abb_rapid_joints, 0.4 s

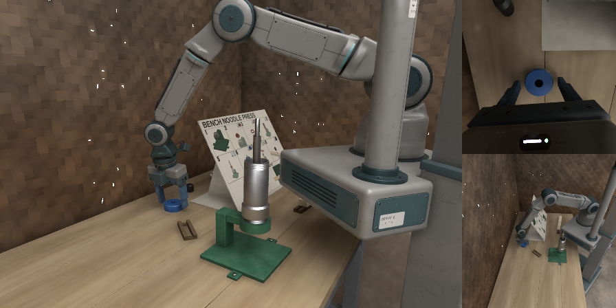R joints -60 63 -5 84 -9 36 113, 404 451 25, 11 -14 -98, -74 -67 1, 77. Torso joints 551. Base. Camera -492 561 390, 92 -30 -24, -31 -95 0
MoveAbsJ [-59.5,63.4,-4.6,83.9,-9.3,36.4,112.5], vmax, fine, tool0;
g_MoveTo 77.5;
Set_torso [551.4];
Set_base [0.0,0.0,0.0];

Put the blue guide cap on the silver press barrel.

MoveAbsJ [-59.6,63.5,-4.7,83.8,-9.3,36.5,112.5], vmax, fine, tool0;
g_MoveTo 48.0;
Set_base [0.1,0.0,0.0];
